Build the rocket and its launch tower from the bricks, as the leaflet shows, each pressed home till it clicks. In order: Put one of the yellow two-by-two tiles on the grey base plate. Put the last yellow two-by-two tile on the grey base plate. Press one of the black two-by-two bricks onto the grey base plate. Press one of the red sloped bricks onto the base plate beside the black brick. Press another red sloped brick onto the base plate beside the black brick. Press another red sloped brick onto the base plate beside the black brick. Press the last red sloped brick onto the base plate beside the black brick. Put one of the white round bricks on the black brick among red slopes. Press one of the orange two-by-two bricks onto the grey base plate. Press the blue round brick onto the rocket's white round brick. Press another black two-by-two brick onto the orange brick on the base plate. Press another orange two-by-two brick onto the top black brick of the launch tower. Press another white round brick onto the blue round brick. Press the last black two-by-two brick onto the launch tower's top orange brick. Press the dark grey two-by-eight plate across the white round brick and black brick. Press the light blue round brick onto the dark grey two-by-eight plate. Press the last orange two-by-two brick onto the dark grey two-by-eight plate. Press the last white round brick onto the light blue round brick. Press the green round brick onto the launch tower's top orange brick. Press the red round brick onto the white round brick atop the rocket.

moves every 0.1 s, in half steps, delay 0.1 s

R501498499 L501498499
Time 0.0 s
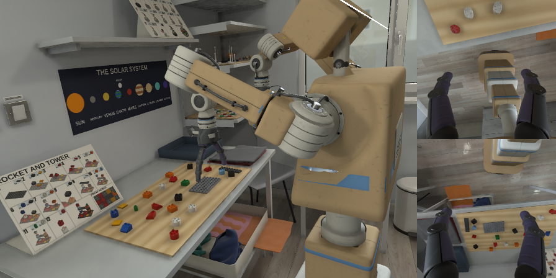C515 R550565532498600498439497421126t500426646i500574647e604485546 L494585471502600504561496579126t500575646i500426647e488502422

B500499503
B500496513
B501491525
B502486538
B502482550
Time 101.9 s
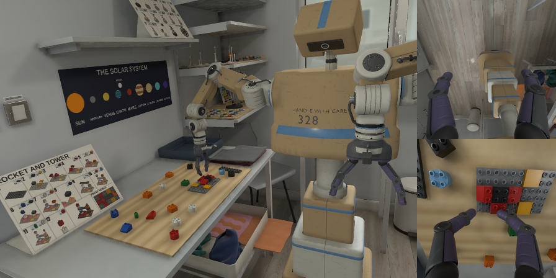C515 R481631580499600494451495413039t500472646i500527647e511516598 L590585408496600501413496549126t500575646i500426647e640502408

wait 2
R503500500
R504504499
R504508499
R503510500
R504510502
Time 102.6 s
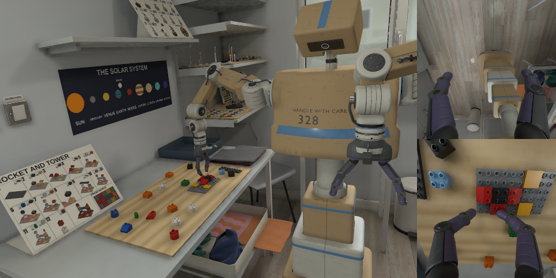C515 R481632580499600494451495413038t500472646i500527647e511517598 L590585408496600501413496549126t500575646i500426647e640502408

R503510500
R503508500
R503508500i500501501
R504506502
hold
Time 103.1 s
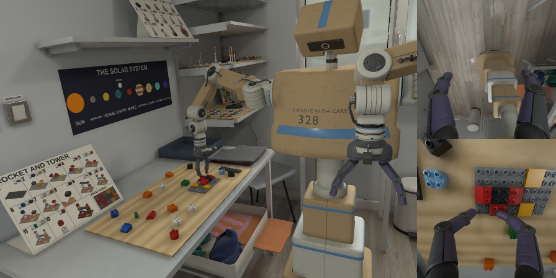C515 R481634579499600494451494413039t500472646i500527646e510518598 L590585408495600501413496549126t500575646i500426647e640502408

R505498504
R505490504
R506482501
R504478499i500499500
R503484500
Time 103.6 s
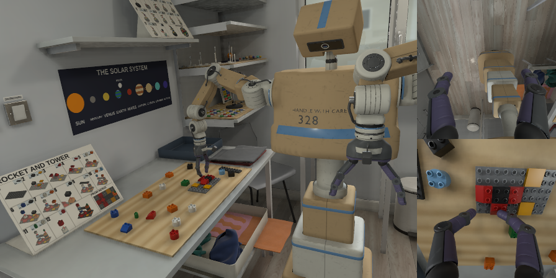C515 R481633580499600494451494413039t500472646i500528647e511517598 L590585408496600501413496549126t500575646i500426647e640502408

hold
hold
hold
R496482488t500499500
R485470471500498500500
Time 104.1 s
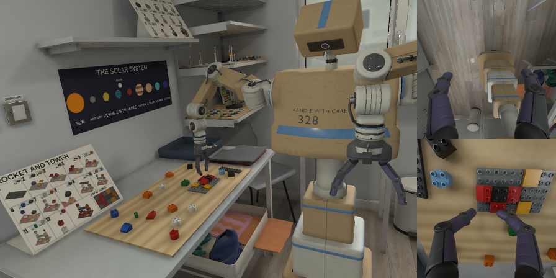C515 R481631580500600494451495413039t500472646i500527647e511516598 L590585408496600501413496549126t500575646i500426647e640502408

R466474443500494500500e469504483
R447486415500492500500e442522471
R436494401501490502500e426530456
R434496395501488502500e421536447
R432498393501486502500e422548442
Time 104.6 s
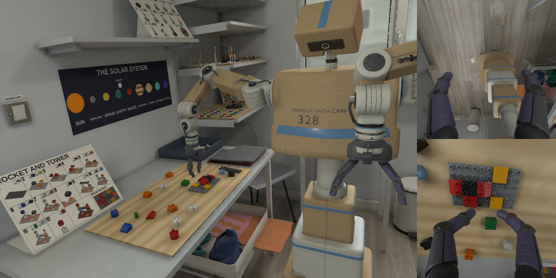C515 R471627564500600495456495411040t500471646i500527647e502518592 L590585408495600501413496549126t500575646i500426647e640502408

R431498391501486502500
R432500393501484502500
R434500392501484502500
R433498390502484503500
R432498393502486503500
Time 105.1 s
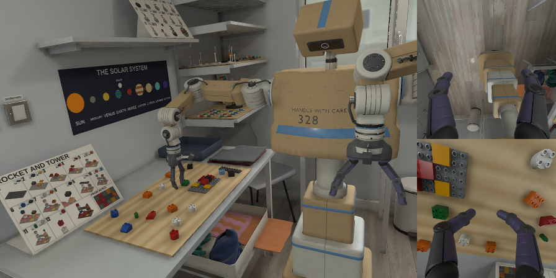C515 R452627536500600496468496405040t500471646i500527647e483531575 L590585408495600501413496549126t500575646i500426647e640502408

R429500393502486503500
R434502395501488502500
R441502404501488502500e479524362
R450500420502490503500e490500366
R460496445e498490393
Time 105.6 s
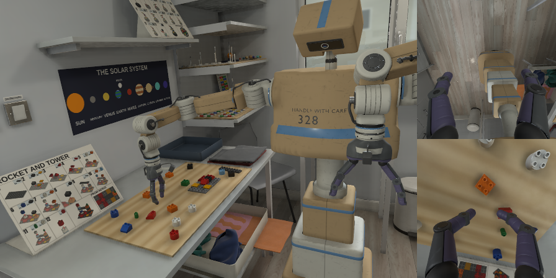C515 R436629509502600496479497402040t500471646i500527647e473544544 L590585408495600501413496549126t500575646i500426647e640502408

R473500465e506494419
R485498487e506498455
Re504500479
R502496503500500503500
hold
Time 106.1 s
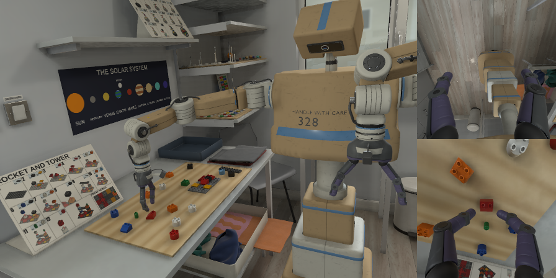C515 R429629500500600497481497402040t500471646i500527647e472542527 L590585408496600501413496549126t500575646i500426647e640502408

hold
R508516501501498502500
R511534501501496502500
R510536500
R506526501498498501500
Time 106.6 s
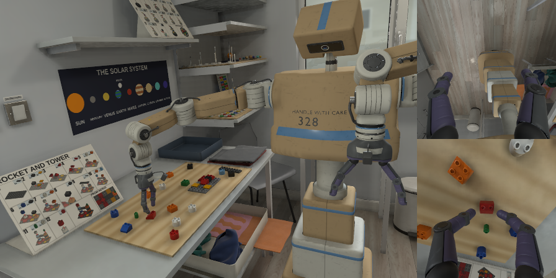C515 R429634500499600498483498401040t500471646i500527647e473545528 L590585408496600501413496549126t500575646i500426647e640502408

R506516501
R507508502
hold
R504498502
Rt500506500i500494500
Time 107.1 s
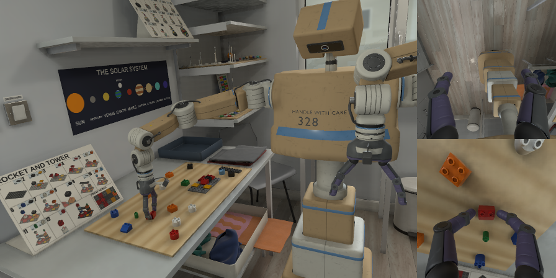C515 R430638500498600497484497401040t500471646i500527647e473547528 L590585408496600501413496549126t500575646i500426647e640502408

Rt500512500i500488500
Rt500512500i500488500
Rt500501499i500498499
Rt500503497i500492496
Rt500508496i500486494
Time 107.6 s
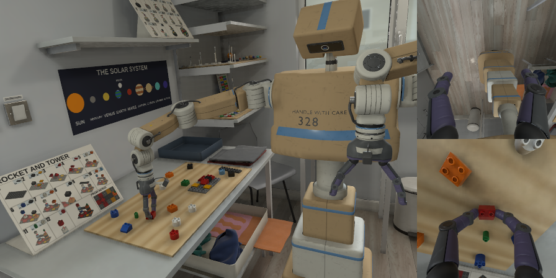C515 R430638500498600497484497401028t500478647i500522648e473547528 L590585408495600501413496549126t500575646i500426647e640502408

Rt500511496i500484494
Ri500486495
Rt500511497i500485495
hold
hold
hold
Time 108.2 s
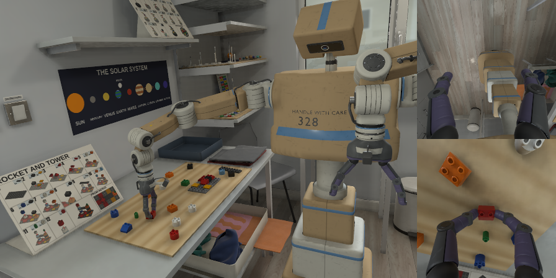C515 R430638500498600497484497401026t500478646i500521646e473547528 L590585408496600501413496549126t500575646i500426647e640502408

hold
R507494502
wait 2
R506496501
hold
R507492502
R512476509
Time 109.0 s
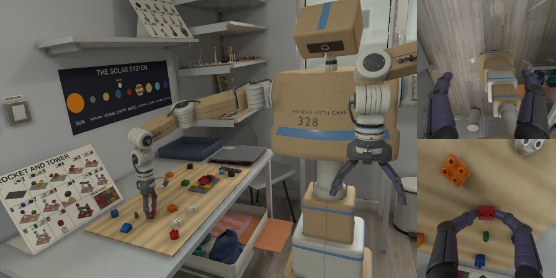C515 R430638500498600497484497401026t500478646i500521646e473546529 L590585408496600501413496549126t500575646i500426647e640502408

R521458517500496500500e496472541
R539450541500470500500e496464579
R559454563500442500500
R569464573502426499500
R567470570500422497500
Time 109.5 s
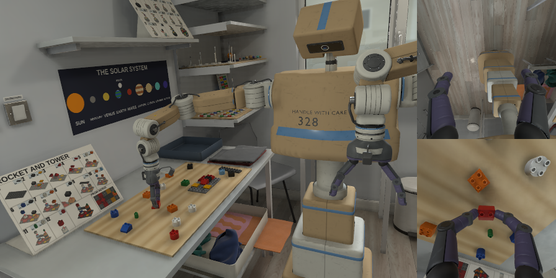C515 R439628509498600497510497401026t500478646i500521646e473539551 L590585408496600501413496549126t500575646i500426647e640502408

R563474565500418497500
R559476560500418497500
R557478557502420499500
R554482557500420500500
R554488557499418498500
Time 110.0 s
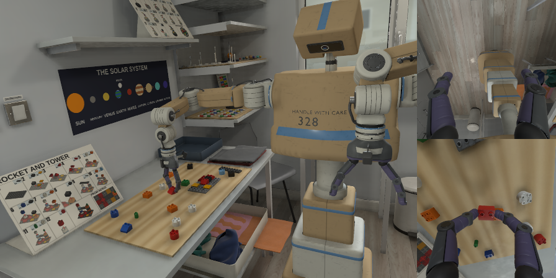C515 R453623524501600497567498426026t500478646i500521646e479537568 L590585408496600501413496549126t500575646i500426647e640503408

R553494555500420497500e535482551
R553498558502420499500e535468549
R551500556502420499500e533460540
R553502555500418500500
R553504555500420500500
